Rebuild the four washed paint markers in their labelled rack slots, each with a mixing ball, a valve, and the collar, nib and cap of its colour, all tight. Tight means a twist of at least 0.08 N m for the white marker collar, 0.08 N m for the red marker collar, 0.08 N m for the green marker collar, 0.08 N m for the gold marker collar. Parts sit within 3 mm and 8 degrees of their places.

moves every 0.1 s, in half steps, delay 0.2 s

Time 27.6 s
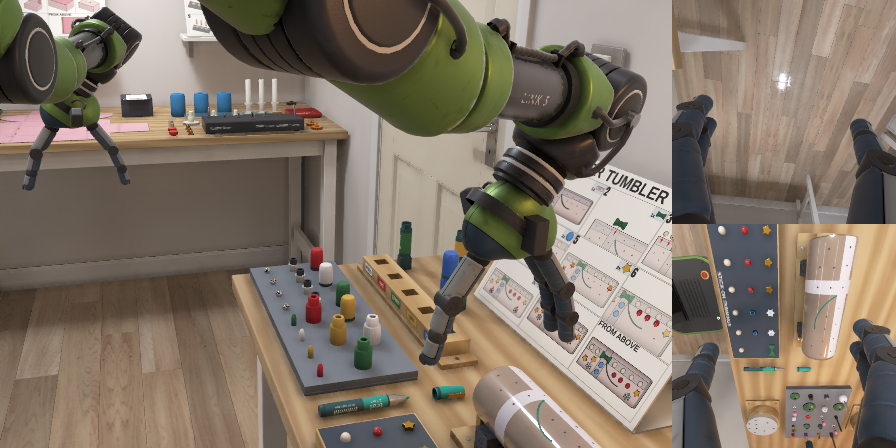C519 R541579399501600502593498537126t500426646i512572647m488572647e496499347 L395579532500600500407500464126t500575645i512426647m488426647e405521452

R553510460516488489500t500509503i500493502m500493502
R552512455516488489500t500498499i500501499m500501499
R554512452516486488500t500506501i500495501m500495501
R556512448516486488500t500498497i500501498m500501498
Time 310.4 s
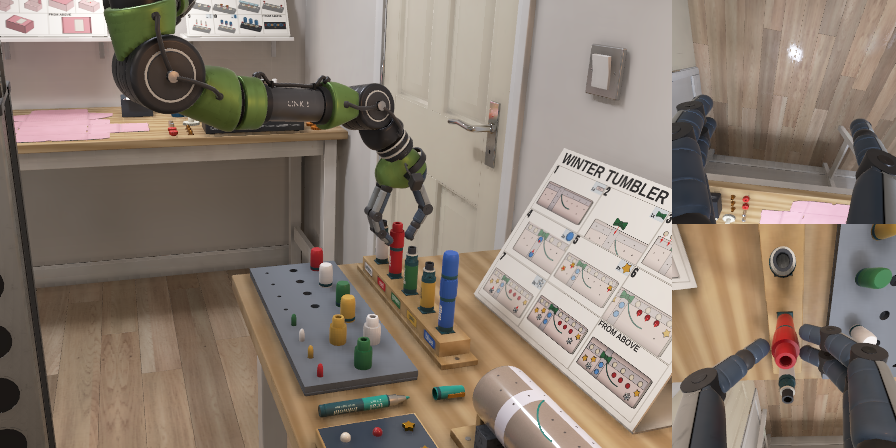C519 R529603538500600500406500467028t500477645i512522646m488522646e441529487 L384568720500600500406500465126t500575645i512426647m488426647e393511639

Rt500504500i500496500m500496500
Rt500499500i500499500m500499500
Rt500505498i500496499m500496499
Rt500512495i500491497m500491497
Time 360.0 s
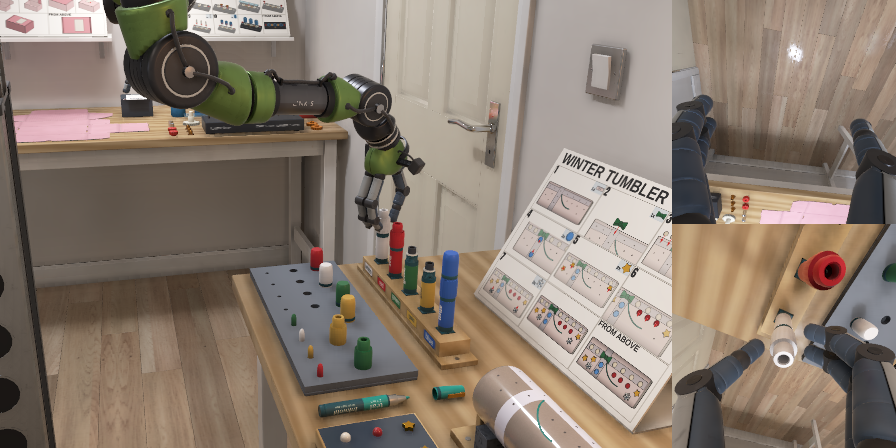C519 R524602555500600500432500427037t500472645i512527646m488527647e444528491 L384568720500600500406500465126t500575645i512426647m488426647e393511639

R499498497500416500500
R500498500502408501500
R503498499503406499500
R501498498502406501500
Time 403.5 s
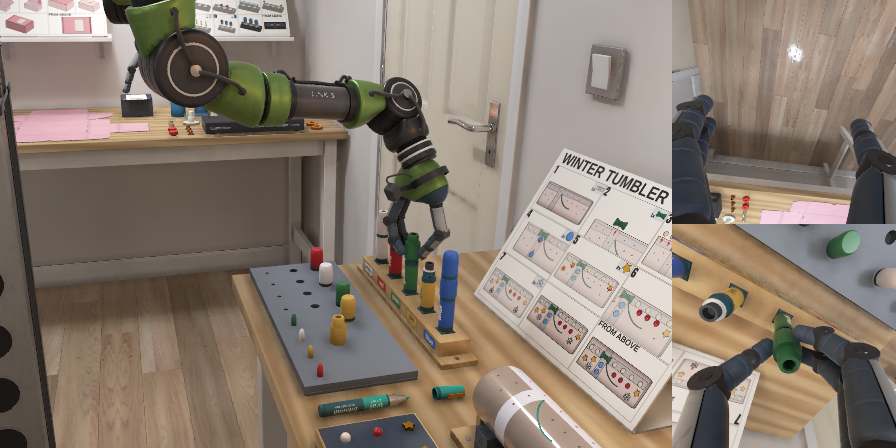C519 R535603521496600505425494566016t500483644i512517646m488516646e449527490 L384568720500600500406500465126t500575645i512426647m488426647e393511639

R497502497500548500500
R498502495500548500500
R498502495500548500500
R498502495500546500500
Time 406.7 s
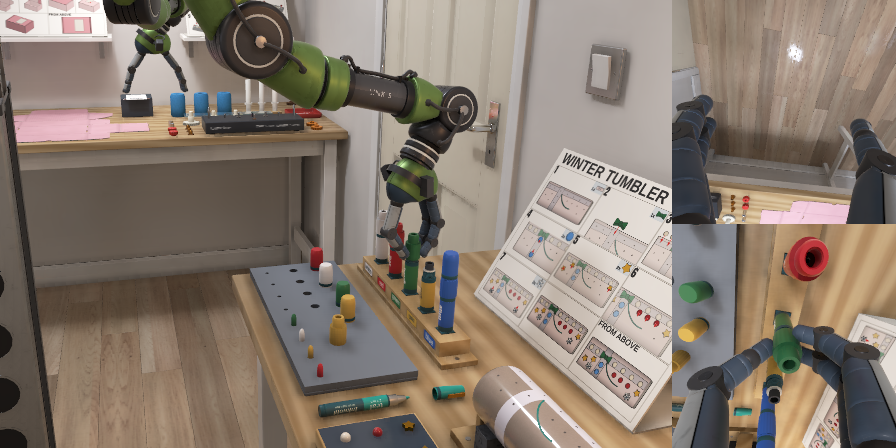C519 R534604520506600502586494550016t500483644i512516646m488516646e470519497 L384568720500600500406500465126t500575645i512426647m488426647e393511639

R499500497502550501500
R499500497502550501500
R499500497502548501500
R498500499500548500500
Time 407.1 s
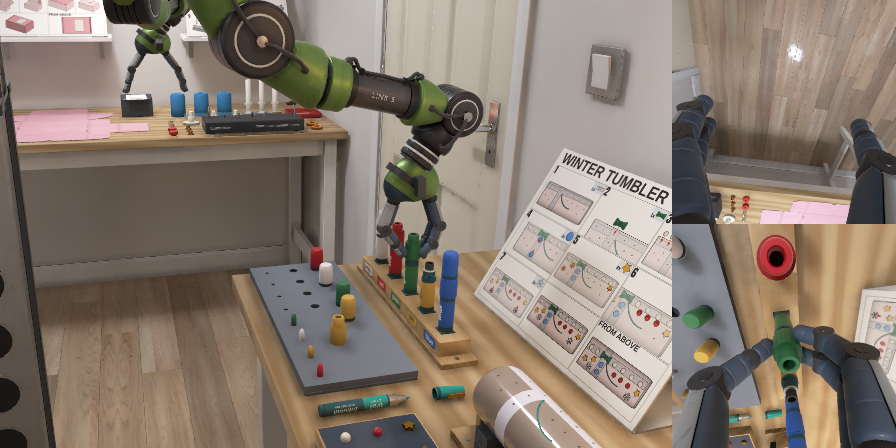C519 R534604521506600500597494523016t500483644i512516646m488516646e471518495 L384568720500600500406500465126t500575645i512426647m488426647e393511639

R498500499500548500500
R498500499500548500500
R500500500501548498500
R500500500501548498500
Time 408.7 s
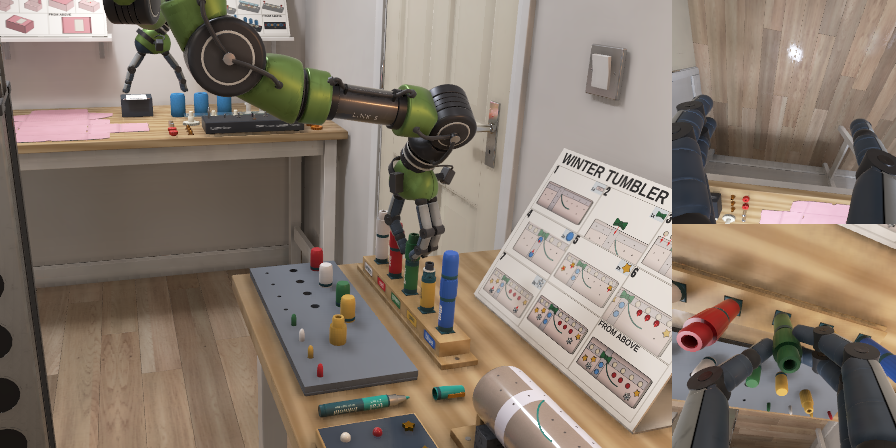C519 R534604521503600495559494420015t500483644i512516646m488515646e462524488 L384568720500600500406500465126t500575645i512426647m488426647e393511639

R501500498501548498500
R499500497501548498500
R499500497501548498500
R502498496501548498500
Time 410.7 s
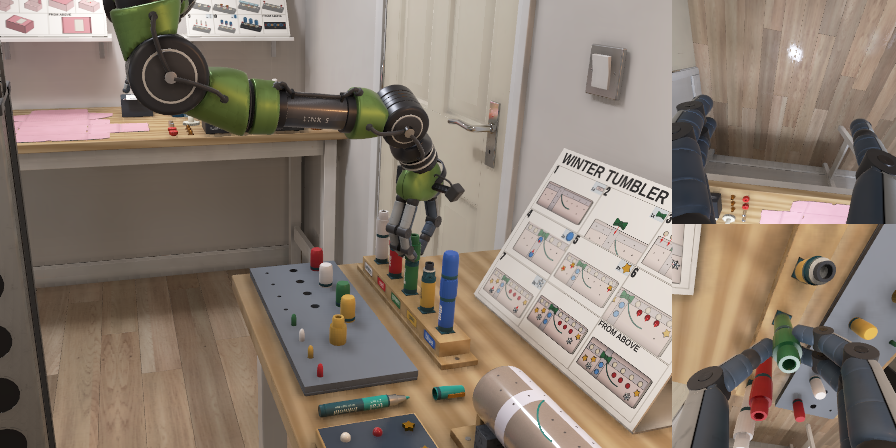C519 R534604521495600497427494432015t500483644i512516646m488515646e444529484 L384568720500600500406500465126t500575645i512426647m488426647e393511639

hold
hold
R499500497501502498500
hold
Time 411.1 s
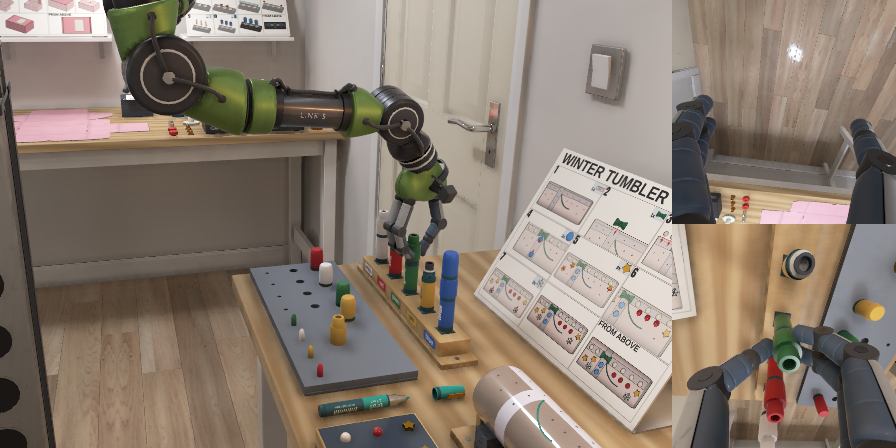C519 R534604521494600497415494449015t500483644i512516646m488515646e443529485 L384568720500600500406500465126t500575645i512426647m488426647e393511639

hold
R499498497t500507498i500492497m500495498
Rt500502499i500497499m500498499
R497498497502500494500t500499500i500501500m500501500
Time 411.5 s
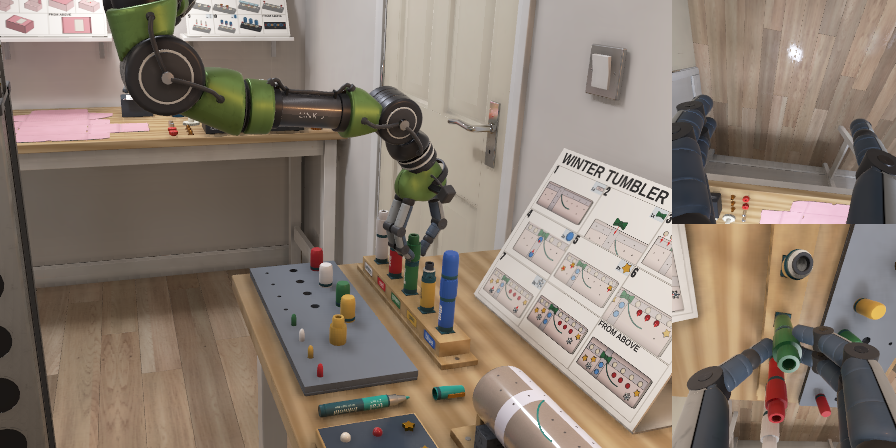C519 R534604521495600498414495449015t500483644i512516646m488515646e443529485 L384568720500600500406500465126t500575645i512426647m488426647e393511639

R495498496507498490500t500498500i500502500m500502500
R495498496506484492500t500497500i500504500m500504500
R497498497504468495500t500496500i500504500m500505500
R499500497501444498500t500491500i500509500m500510500
R499500497500424500500
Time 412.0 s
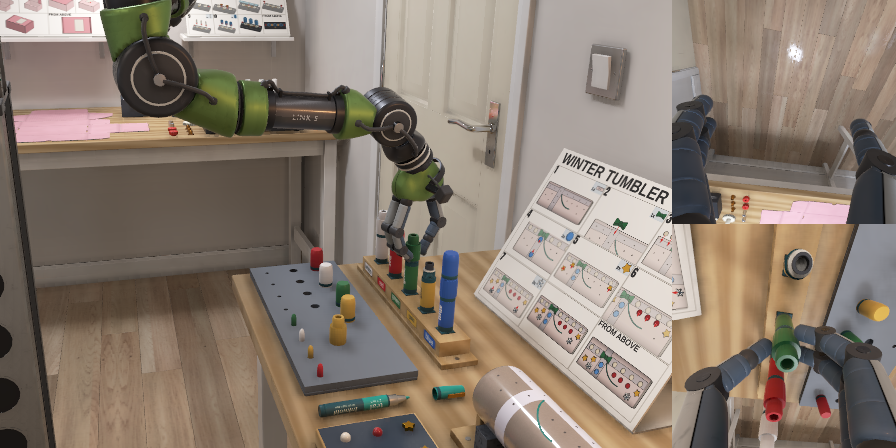C519 R534604521499600500415499447020t500480645i512518646m488517646e440530483 L384568720500600500406500465126t500575645i512426647m488426647e393511639

R500500500502410501500t500495501m500506501
R501498498503406499500
R499498497503406499500
R499498497503406499500
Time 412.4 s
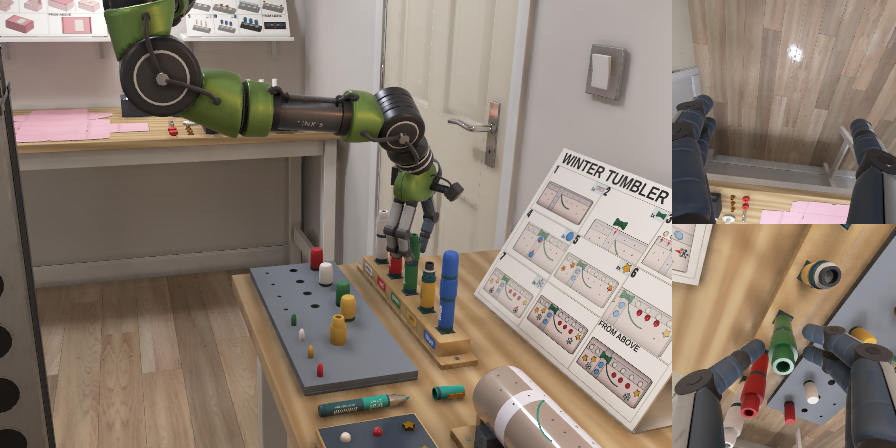C519 R534604521499600499443499418037t500472645i512526646m488526646e443529483 L384568720500600500406500465126t500575645i512426647m488426647e393511639

R499498497502406501500
R499498497500406500500
R501498498500406500500
R501498498500406500500
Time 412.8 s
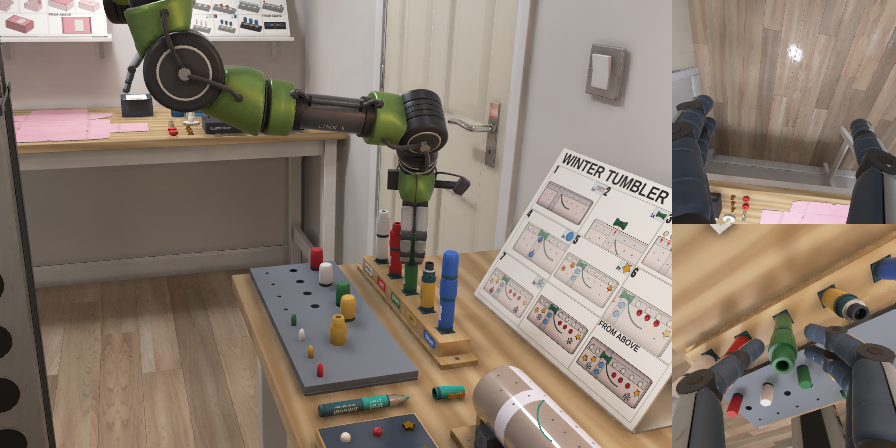C519 R534604521500600500495500400038t500472646i512527646m488527647e451527484 L384568720500600500406500465126t500575645i512426647m488426647e393511639

R501498498499406502500
R499498497499406502500
R498498499499406502500
R498498499501406503500
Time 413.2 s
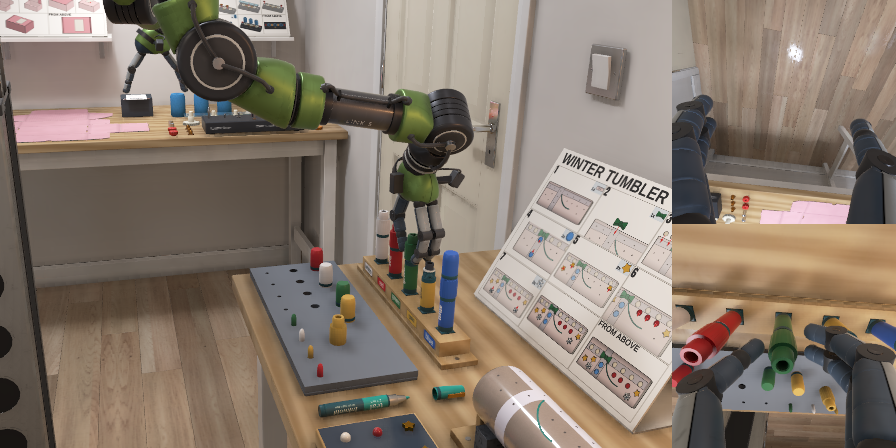C519 R534604521501600500550500413038t500472646i512527646m488527647e461524487 L384568720500600500406500465126t500575645i512426647m488426647e393511639

R498498499501406503500
R499498497500406500500
R499498497500406500500
R499496497500406500500
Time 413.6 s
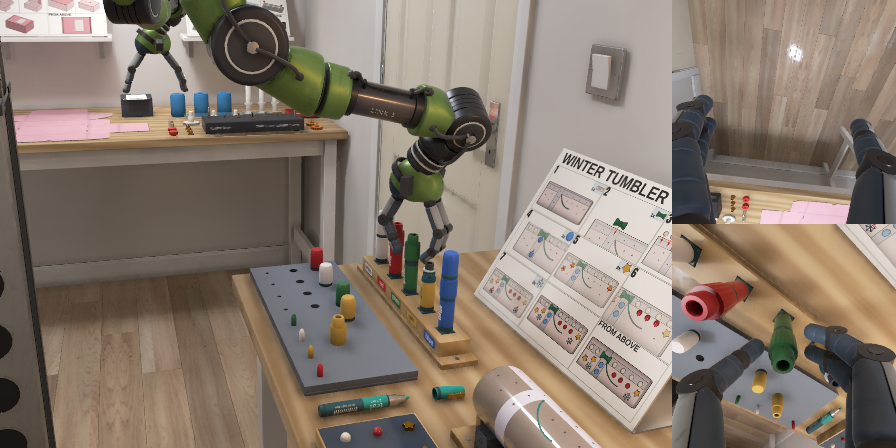C519 R534604521500600500589500454038t500472646i512527646m488527647e471519491 L384568720500600500406500465126t500575645i512426647m488426647e393511639

R500496500499406502500
R498498499499406502500
R498498499500406500500
R498500499500406500500
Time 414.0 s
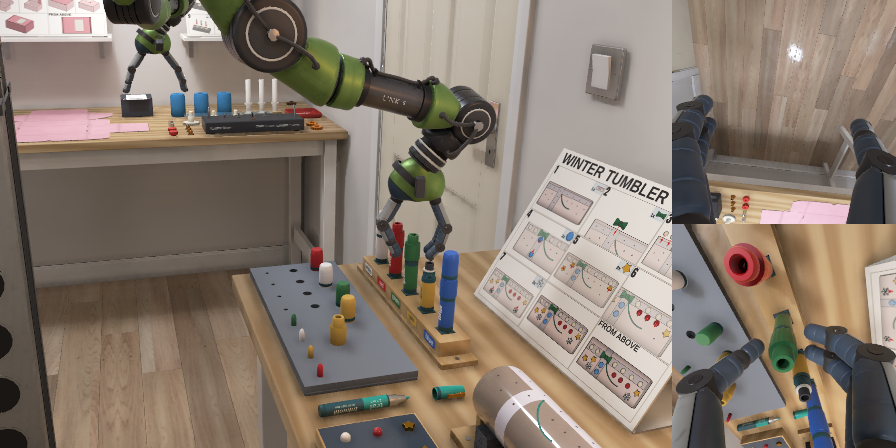C519 R534604521500600500600500509038t500472646i512527646m488527647e475516496 L384568720500600500406500465126t500575645i512426647m488426647e393511639

R498498499498406499500
R498498499498406499500
R497498497500406500500
R497500497500406500500
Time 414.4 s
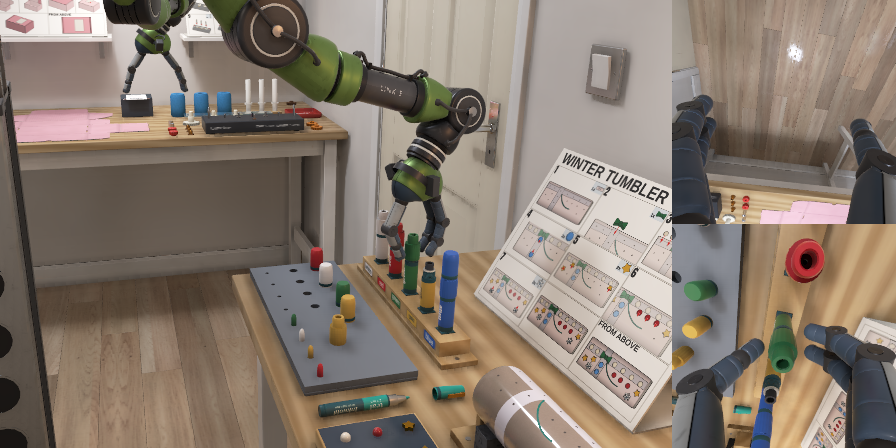C519 R535604521500600500579500561038t500472646i512527646m488527647e475515499 L384568720500600500406500465126t500575645i512426647m488426647e393511639

R497498497500406500500
R496500498498406499500
R496500498498406499500
R499500497501406498500
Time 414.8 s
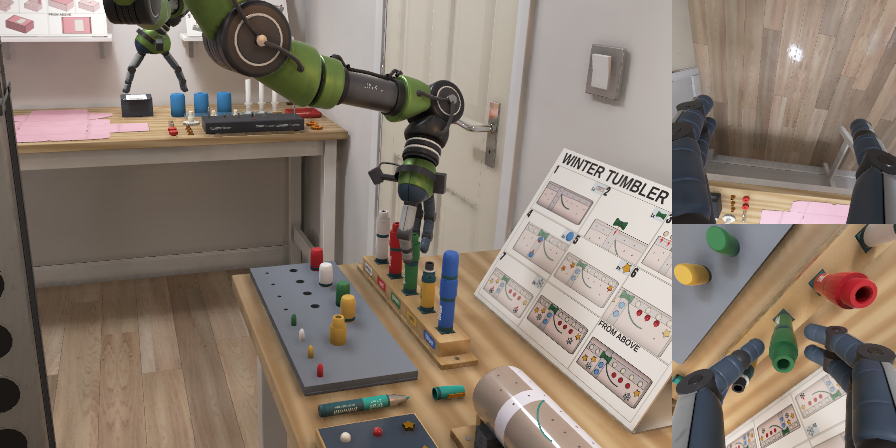C519 R535603521500600500534500594038t500472646i512527646m488527647e468519500 L384568720500600500406500465126t500575645i512426647m488426647e393511639

R497500497501408498500
R497500497501406498500
R497500497500406500500
R497498497500406500500
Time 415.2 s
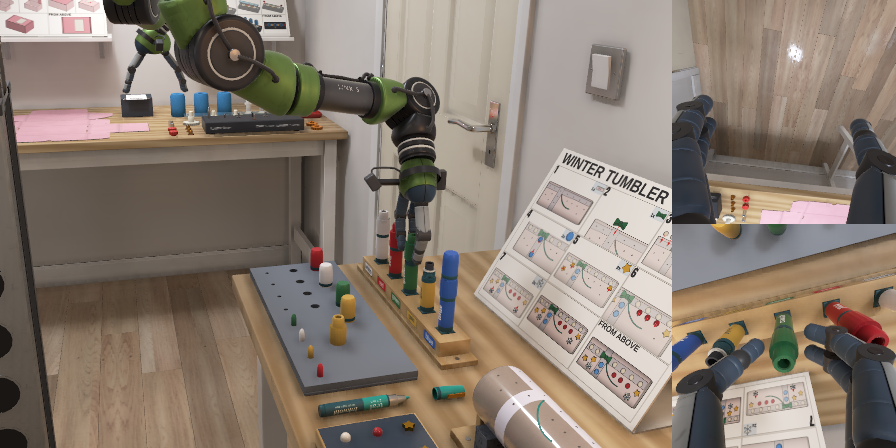C519 R534604521500600500478500598038t500472646i512527646m488527647e458524497 L384568720500600500406500465126t500575645i512426647m488426647e393511639

R499498497501406498500
R499498497501406498500
R499500497501406498500
R499500497501408498500
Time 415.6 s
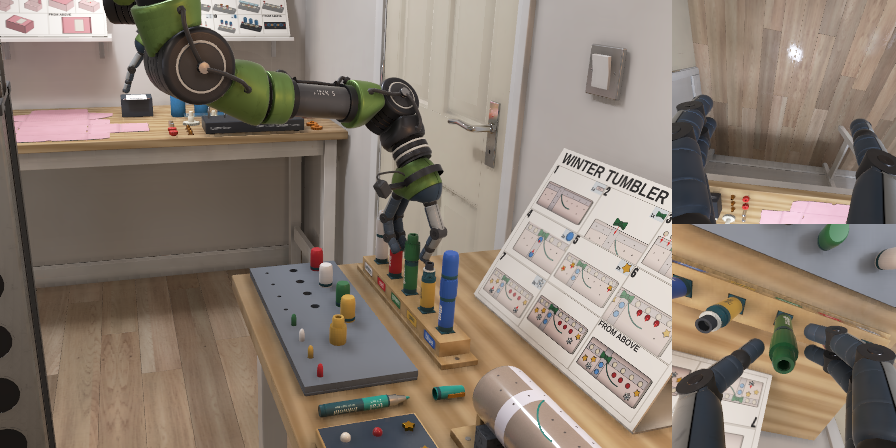C519 R534604521499600500429499570038t500472646i512527646m488527647e449527491 L384568720500600500406500465126t500575645i512426647m488426647e393511639

R500500496501408498500
R500498496501410498500
R500498496501422498500
R500498496501438498500t500503500i500497501m500496500
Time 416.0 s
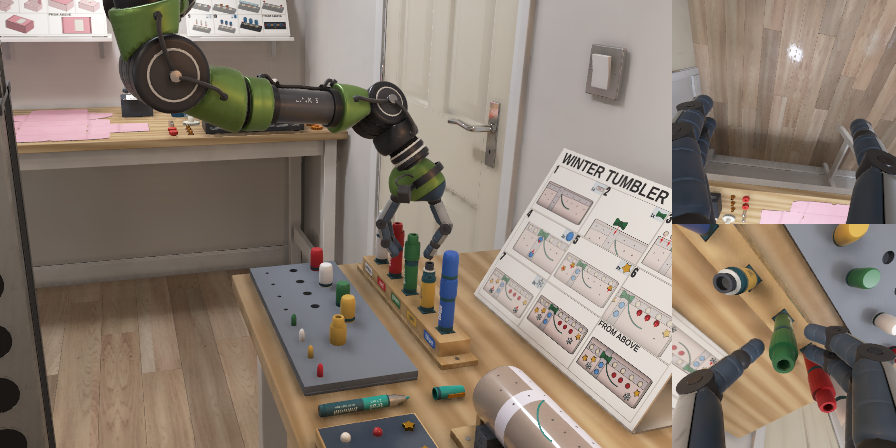C519 R534604521499600500402499522038t500472646i512527646m488527647e442529487 L384568720500600500406500465126t500575645i512426647m488426647e393511639

R503498497501462498500t500503499i500499500m500497499
R505498498t500507498i500495499m500494498
Rt500502500i500499500m500499500
Rt500505499i500496499m500496499
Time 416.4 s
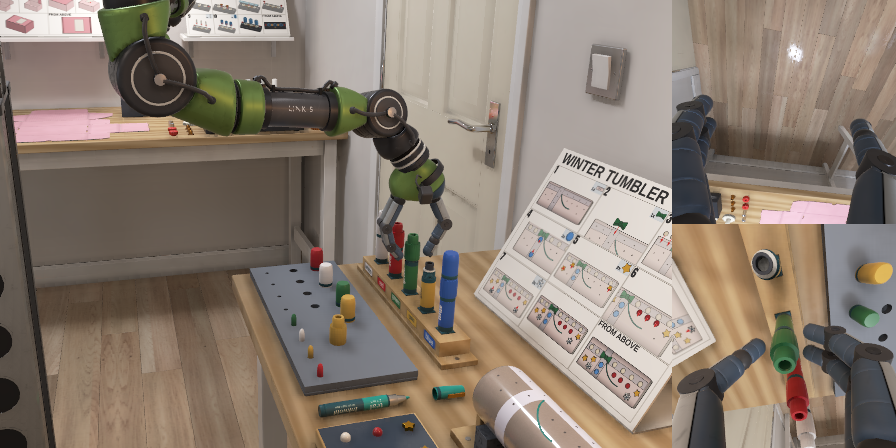C519 R534603521500600500402500482034t500474645i512526647m488525647e439530484 L384568720500600500406500465126t500575645i512426647m488426647e393511639

Rt500498501i500499501m500501501
hold
hold
Rt500503500i500496500m500497500
Ri500494500m500495500
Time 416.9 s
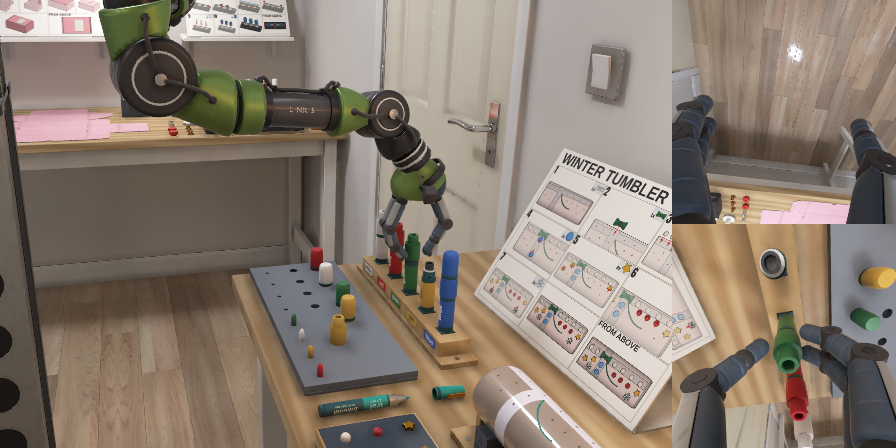C519 R535603521500600500402500480030t500476645i512523647m488523646e440530484 L384568720500600500406500465126t500575645i512426647m488426647e393511639

R498498499t500504500
Rt500504500i500495500m500496500
Rt500504500i500496500m500495500
Rt500504500
Rt500503499i500497499m500498499
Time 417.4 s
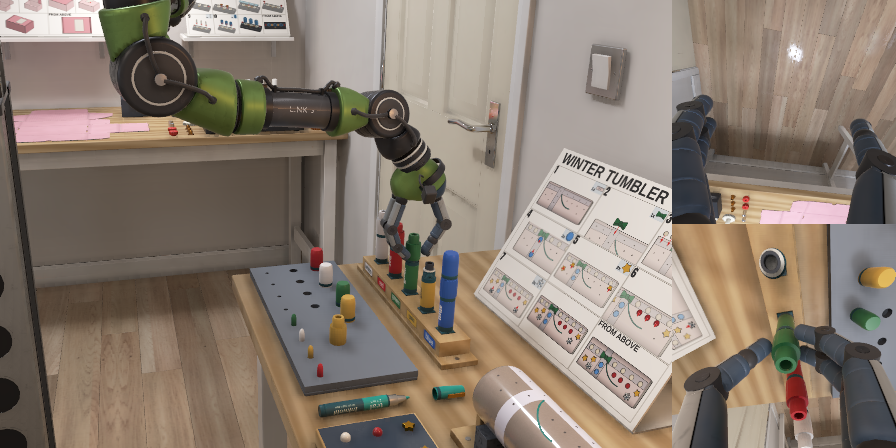C519 R535603521500600500402500480021t500480645i512518647m488518646e440530484 L384568720500600500406500465126t500575645i512426647m488426647e393511639

Rt500509496i500492496m500494497
Rt500515493i500487494m500489495
R499500497
Rt500515494i500487496m500488496
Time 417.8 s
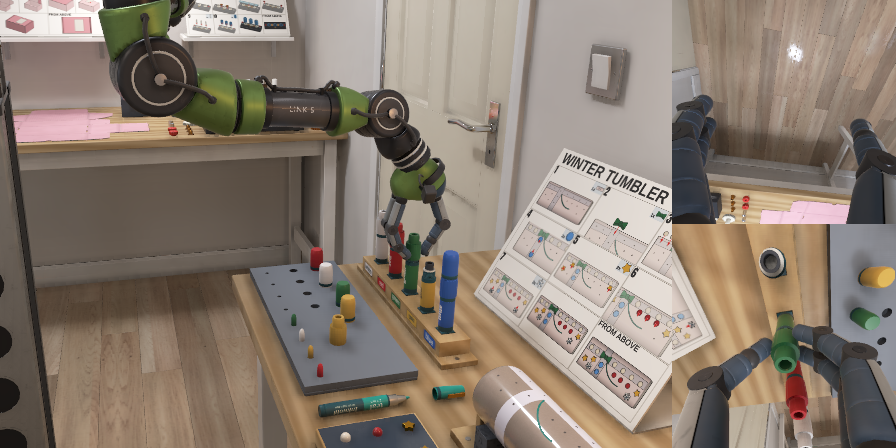C519 R534603521500600500402500480017t500482645i512516647m488517646e440530484 L384568720500600500406500465126t500575645i512426647m488426647e393511639

hold
hold
R499498497500508500500t500514495i500487495
R499498497500518500500
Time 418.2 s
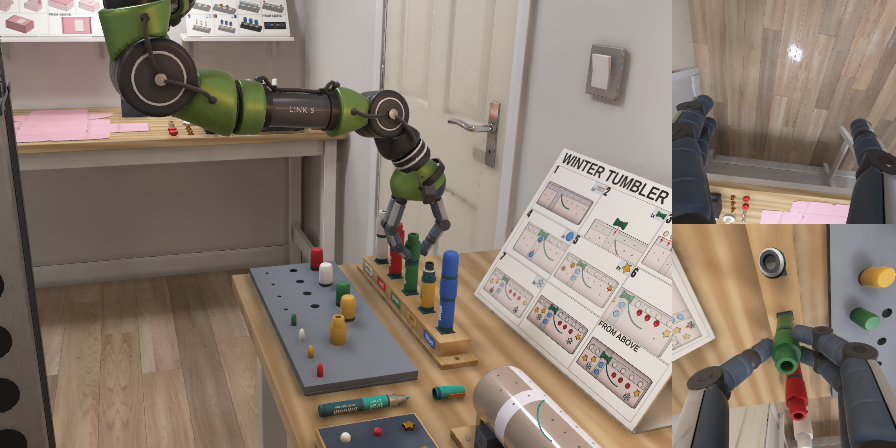C519 R534603521500600500402500480015t500483644i512516646m488516646e440530484 L384568720500600500406500465126t500575645i512426647m488426647e393511639

R499498497500530500500
R499500497500538500500
R500500496501544498500
R500500496501546498500
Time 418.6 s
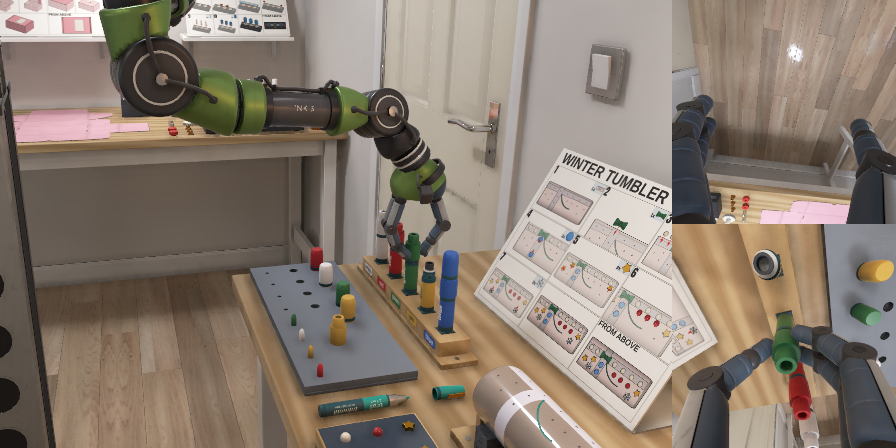C519 R534603521500600500401500489015t500483644i512515646m488516646e440530485 L384568720500600500406500465126t500575645i512426647m488426647e393511639

R500500496501548498500
R499500497500546500500
R497500497500546500500
R499500497500546500500
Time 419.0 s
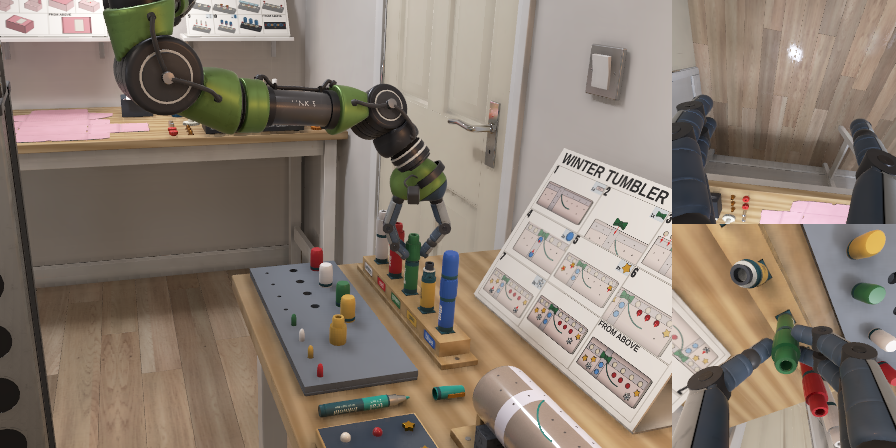C519 R535604521500600500401500516015t500483644i512515646m488516646e441529486 L384568720500600500406500465126t500575645i512426647m488426647e393511639

R499500497500548500500
R499500497500548500500
R499498497500548500500
R499498497500546500500
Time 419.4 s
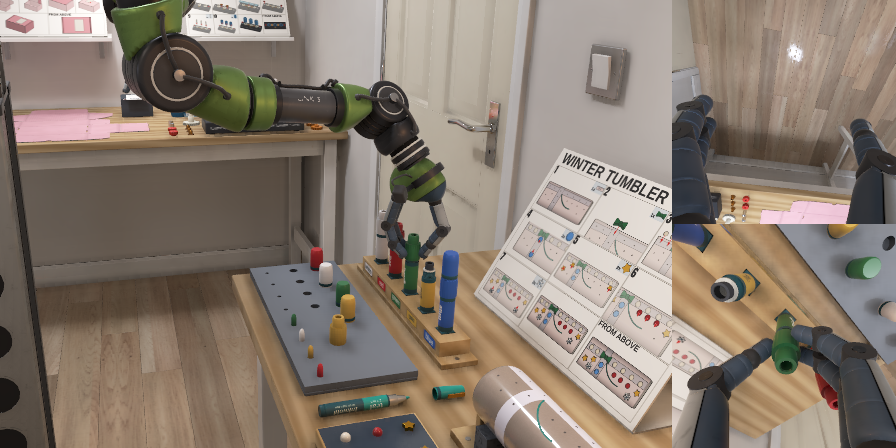C519 R534604521500600500409500542015t500483644i512515646m488516646e444529488 L384568720500600500406500465126t500575645i512426647m488426647e393511639

R497500497499546502500
R497500497499546502500
R499498497500546500500
R499498497500546500500
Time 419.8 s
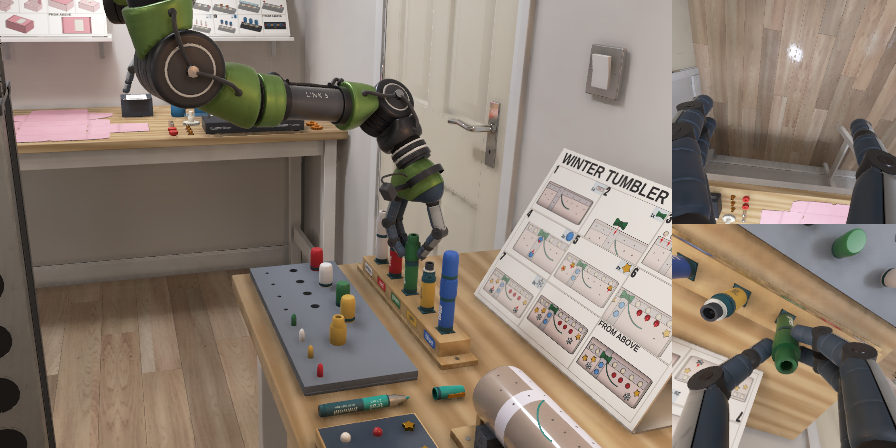C519 R534604521500600500425500566015t500483644i512515646m488516646e448528491 L384568720500600500406500465126t500575645i512426647m488426647e393511639

R499498497500546500500
R497500497500548500500
R499500497500548500500
R499500497499546502500
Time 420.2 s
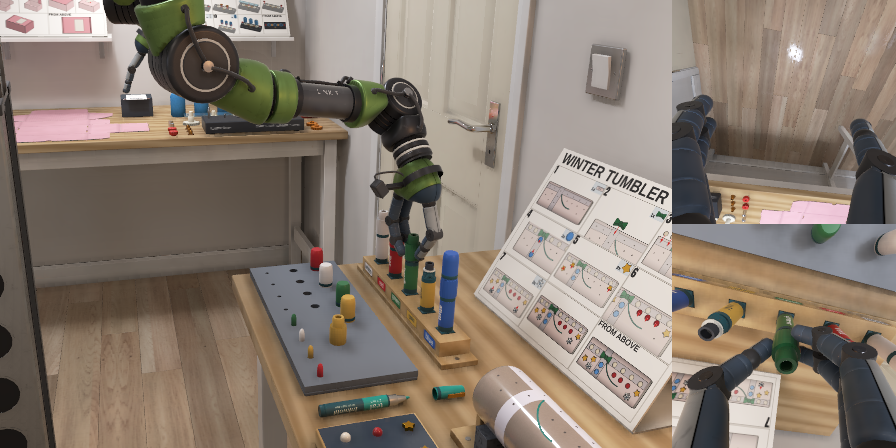C519 R534604521500600500446500584015t500483644i512515646m488516646e452526493 L384568720500600500406500465126t500575645i512426647m488426647e393511639

R499500497499546502500
R497500497500546500500
R497500497500546500500
R497500497500546500500
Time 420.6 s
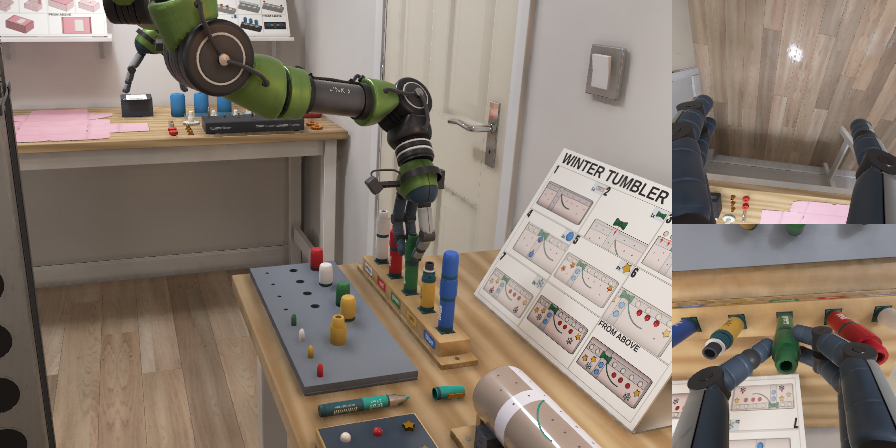C519 R534604521500600500472500596015t500483644i512515646m488516646e457524496 L384568720500600500406500465126t500575645i512426647m488426647e393511639

R499500497499548502500
R497500497499548502500
R497500497500546500500
R497500497500546500500
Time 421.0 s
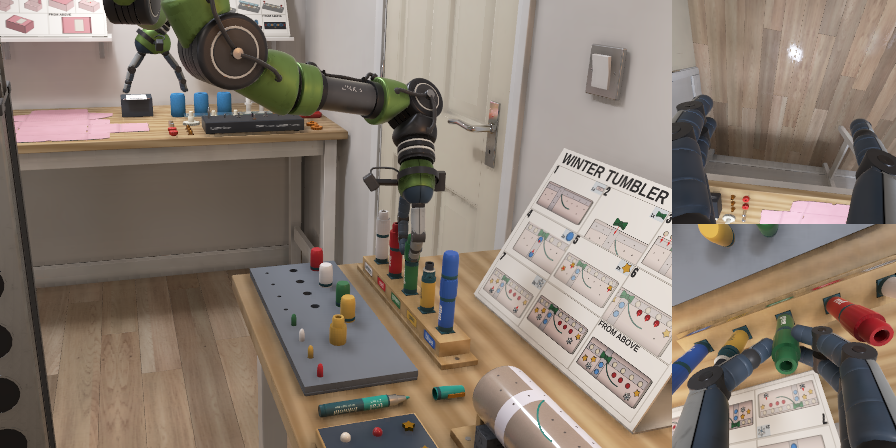C519 R534604521501600500500500600015t500483644i512515646m488516646e462522498 L384568720500600500406500465126t500575645i512426647m488426647e393511639

R499500497500546500500
R499500497500548500500
R499500497500546500500
R499500497500546500500
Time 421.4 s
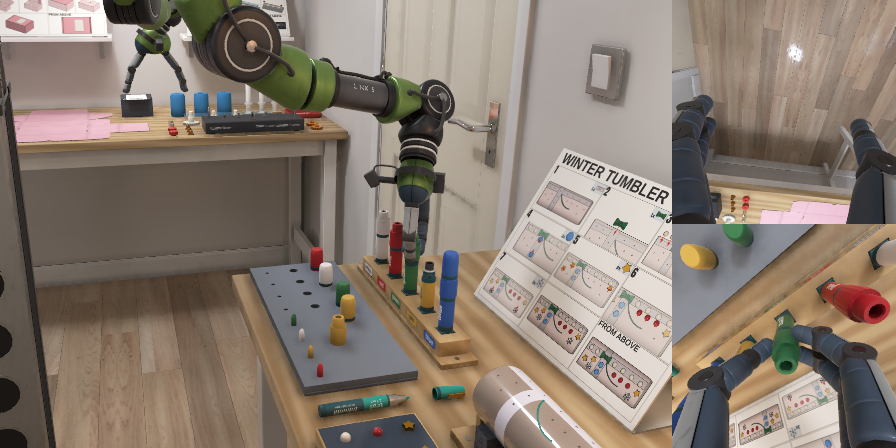C519 R534604521501600500528500596015t500483644i512515646m488516646e466520499 L384568720500600500406500465126t500575645i512426647m488426647e393511639

R499500497502546501500
R497500497502548501500
R497500497502548501500
R497500497499546502500
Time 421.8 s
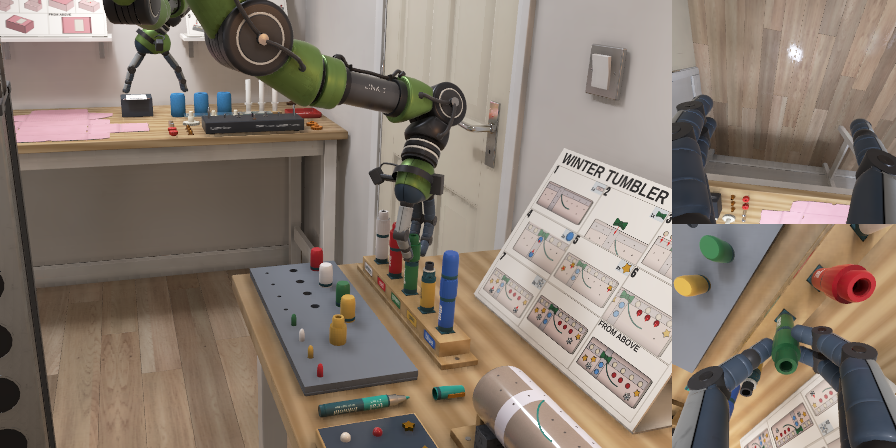C519 R534604521501600499553500585015t500483644i512515646m488516646e470518500 L384568720500600500406500465126t500575645i512426647m488426647e393511639

R499500497499546502500
R499500497500546500500
R498500499500546500500
R496500498500546500500
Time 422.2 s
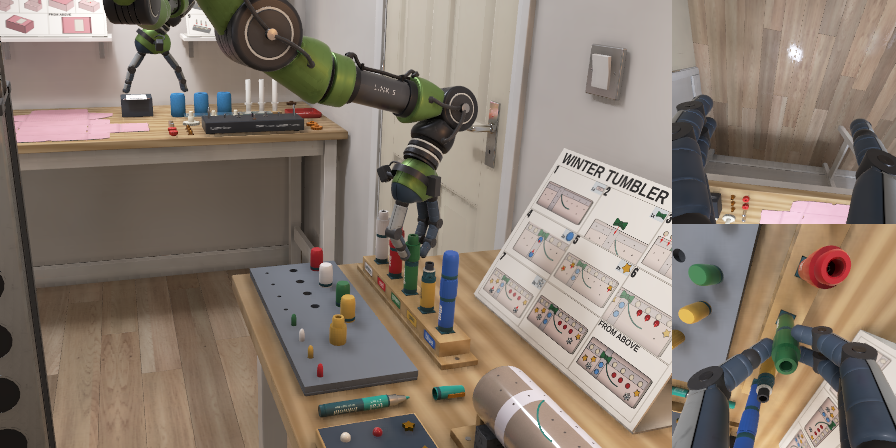C519 R534604521500600499575500566015t500483644i512515646m488516646e473516499 L384568720500600500406500465126t500575645i512426647m488426647e393511639

R499500497502540501500
R499500497502530501500
R499500497500518500500
R499500497500508500500
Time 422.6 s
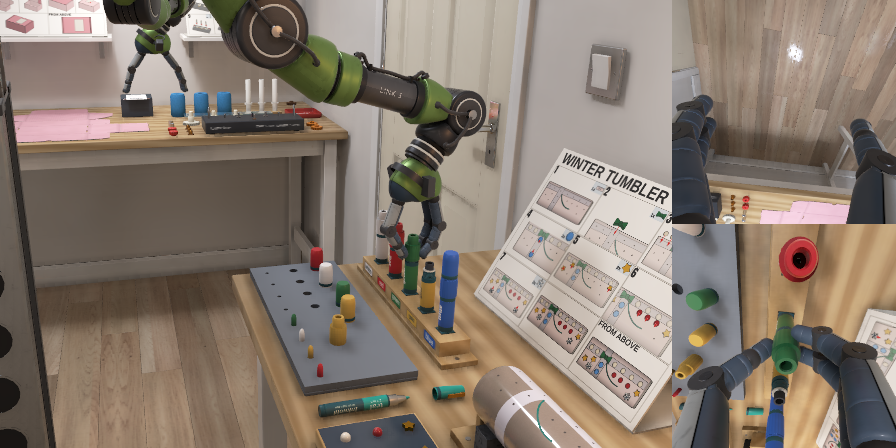C519 R534604521500600499590500544015t500483644i512515646m488516646e475515498 L384568720500600500406500465126t500575645i512426647m488426647e393511639

hold
hold
R499500497500508500500
R498500499500518500500
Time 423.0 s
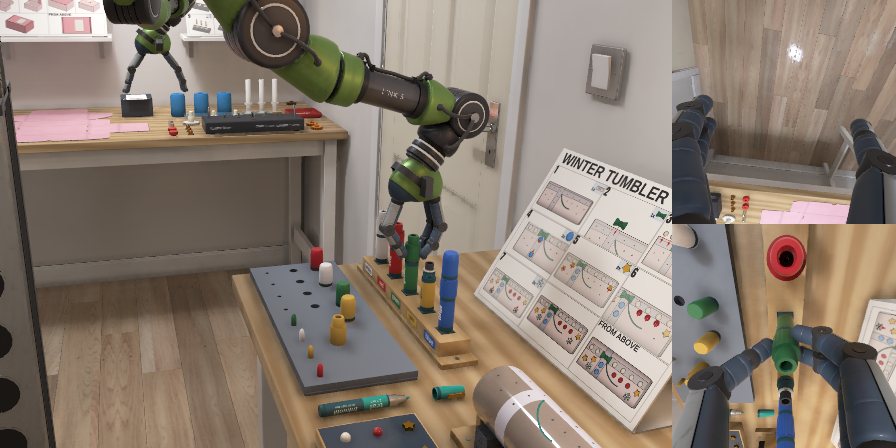C519 R534604521500600499593500536015t500483644i512515646m488516646e476515498 L384568720500600500406500465126t500575645i512426647m488426647e393511639

R498500499500530500500
R498500499500538500500
R499500497500544500500
R499500497502546501500
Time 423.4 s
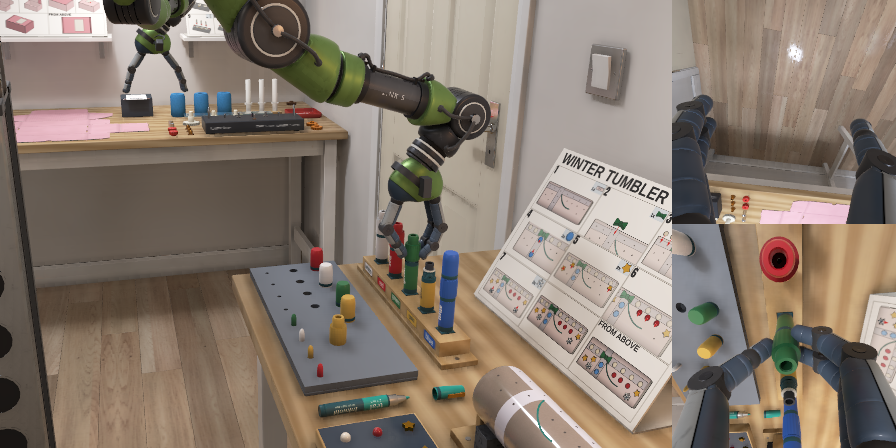C519 R534604521500600499596500528015t500483644i512515646m488516646e476515497 L384568720500600500406500465126t500575645i512426647m488426647e393511639

R499502497502546501500
R499502497500548500500
R499500497500548500500
R499500497501548498500
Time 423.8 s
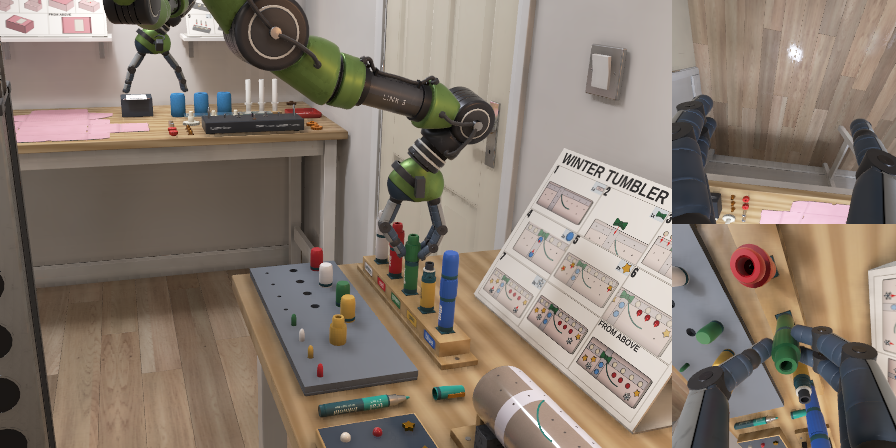C519 R534604521499600500600501502015t500483644i512515646m488516646e476516495 L384568720500600500406500465126t500575645i512426647m488426647e393511639

R499500497503546499500
R499500497500546500500
R499500497500546500500
R499500497500548500500
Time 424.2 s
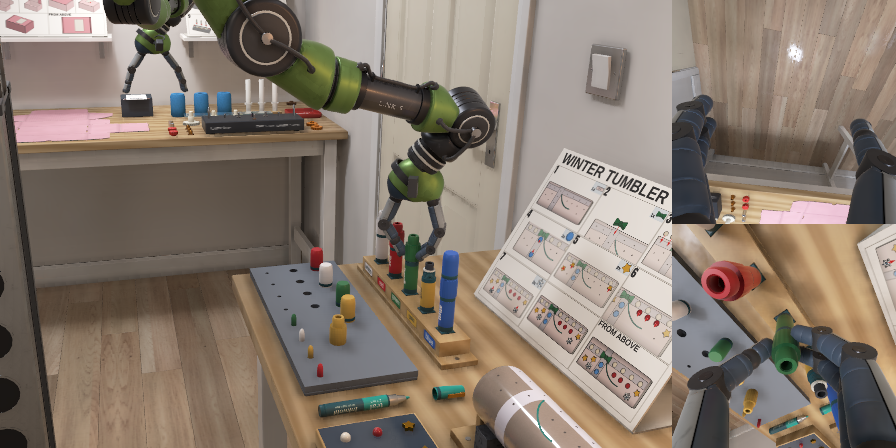C519 R534604521500600500596500473015t500483644i512515646m488516646e473518493 L384568720500600500406500465126t500575645i512426647m488426647e393511639

R499500497503548499500
R499500497503548499500
R501500498501546498500
R499500497500546500500
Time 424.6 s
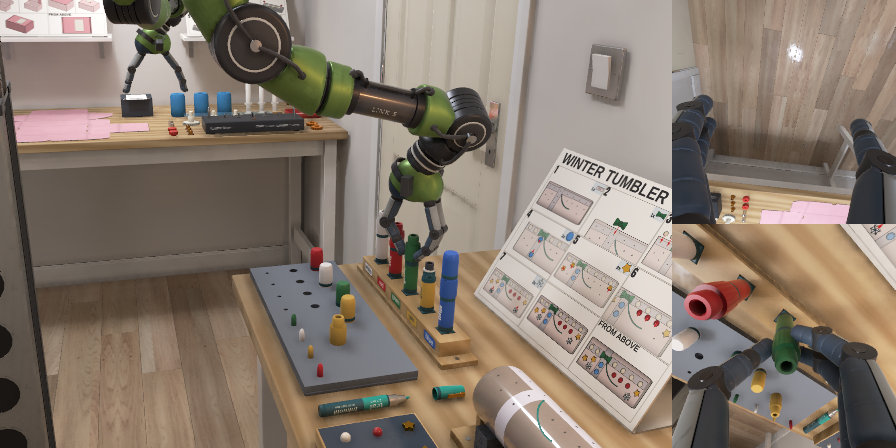C519 R534604521499600499585500447015t500483644i512515646m488516646e470520491 L384568720500600500406500465126t500575645i512426647m488426647e393511639

R499500497500546500500
R499500497500546500500
R499500497500548500500
R499500497501548498500
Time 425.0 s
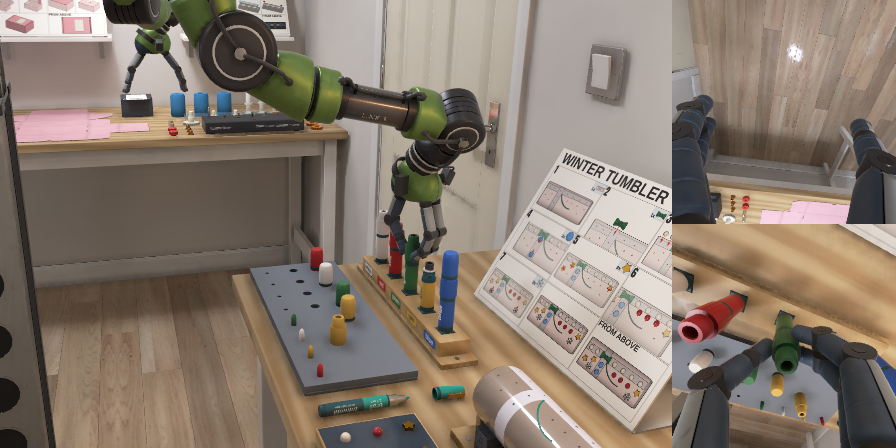C519 R534604521500600500567500426015t500483644i512515646m488516646e466522488 L384568720500600500406500465126t500575645i512426647m488426647e393511639

R499500497501546498500
R499500497503546499500
R501500498502546501500
R501500498500548500500
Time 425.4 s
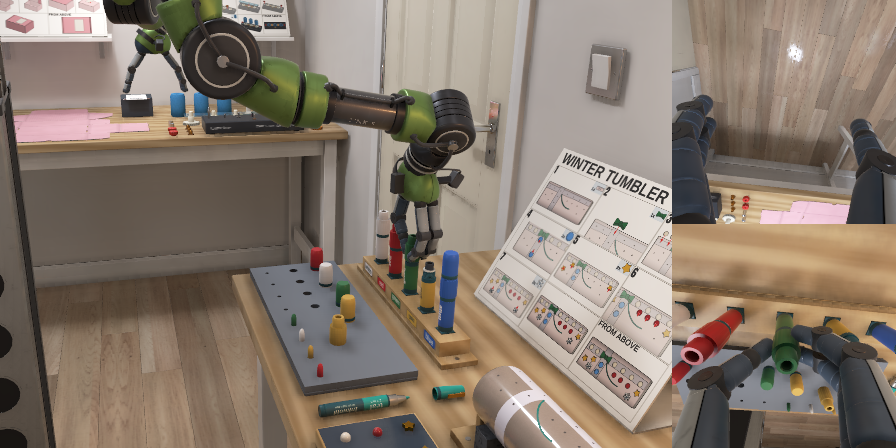C519 R534604521500600500543500410015t500483644i512515646m488516646e461524487 L384568720500600500406500465126t500575645i512426647m488426647e393511639

R501500498500548500500
R499500497501546498500
R499500497501546498500
R499500497501546498500
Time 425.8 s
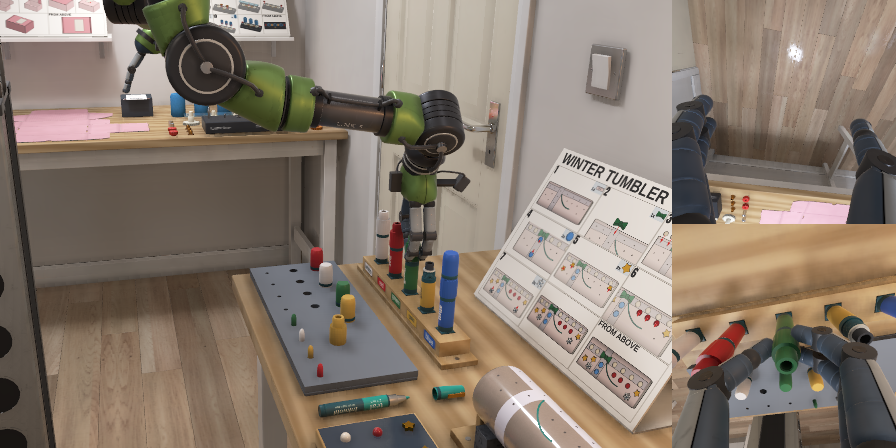C519 R534604521499600500516500401015t500483644i512515646m488516646e456526485 L384568720500600500406500465126t500575645i512426647m488426647e393511639

R499500497500548500500
R499500497500548500500
R499500497500546500500
R499500497501546498500
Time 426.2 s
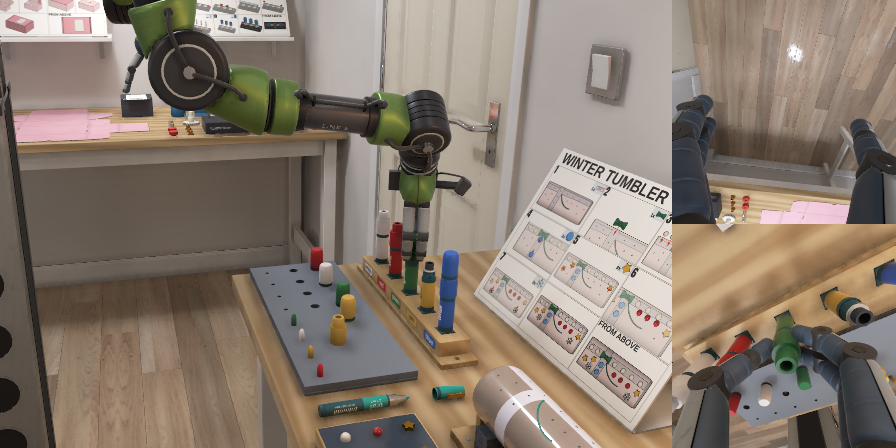C519 R534604521500600500488500401015t500483644i512515646m488516646e451528484 L384568720500600500406500465126t500575645i512426647m488426647e393511639

R502500496501546498500
R502500496501548498500
R501498498500548500500
R499500497500546500500
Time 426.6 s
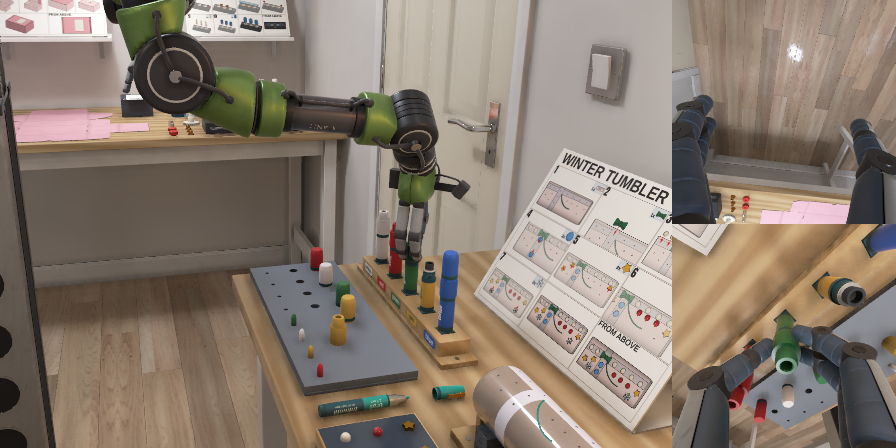C519 R534604521500600500461500408015t500483644i512515646m488516646e446529484 L384568720500600500406500465126t500575645i512426647m488426647e393511639

R499500497500546500500
R499500497501546498500
R499500497501548498500
R499500497500546500500
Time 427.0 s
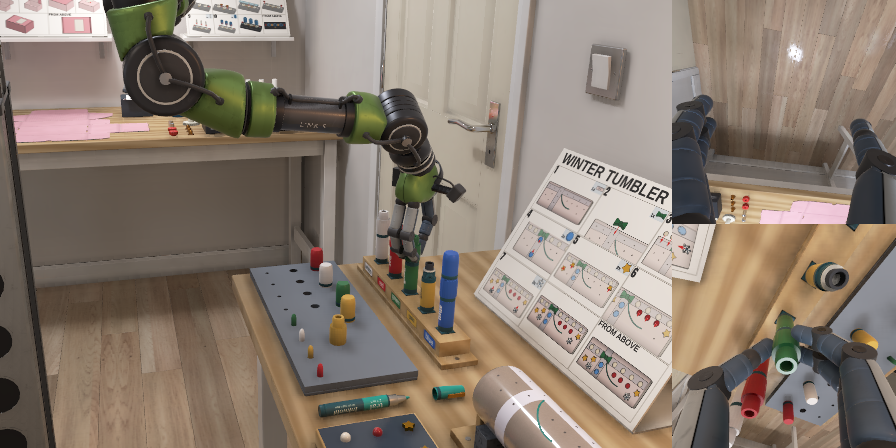C519 R534604521499600500437500423015t500483644i512515646m488516646e443529484 L384568720500600500406500465126t500575645i512426647m488426647e393511639

R499498497500540500500
R499498497498530499500
Rm500487495
R499498497501508498500
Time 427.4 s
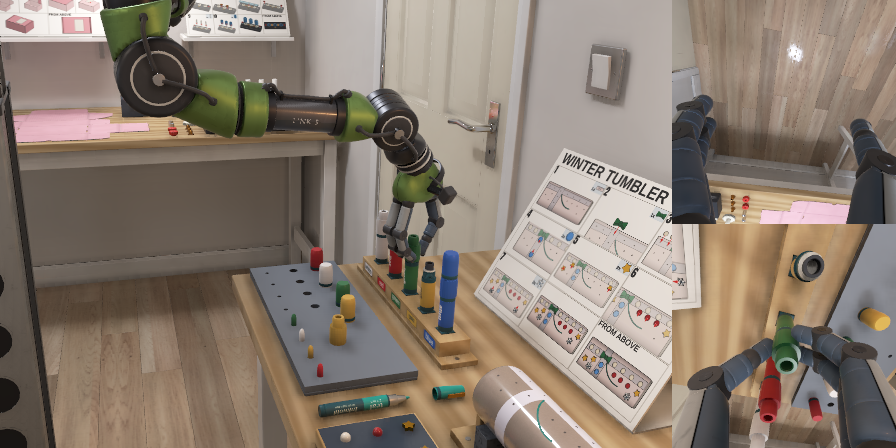C519 R534604521499600501418500443015t500483644i512515646m488516646e441530483 L384568720500600500406500465126t500575645i512426647m488426647e393511639

hold
hold
R499498497500500500500
Rt500510496i500491496m500491496
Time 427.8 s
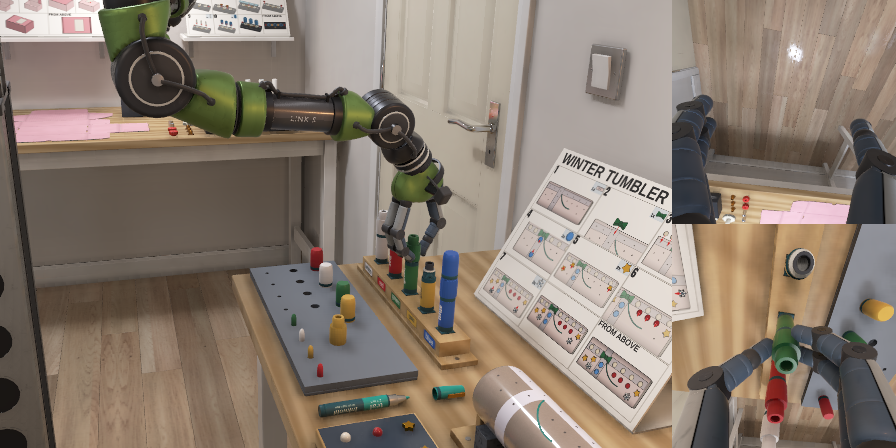C519 R534604521500600500414500449015t500483644i512515646m488516646e440530483 L384568720500600500406500465126t500575645i512426647m488426647e393511639

Rt500503499i500497499m500497499
R499498497t500499500i500501500m500501500
R497498497t500498500i500502500m500502500
R496498498500498500500t500497500i500503500m500503500
R496500498500484500500t500496500i500504500m500504500
R496500498500466500500t500491500i500510500m500509500
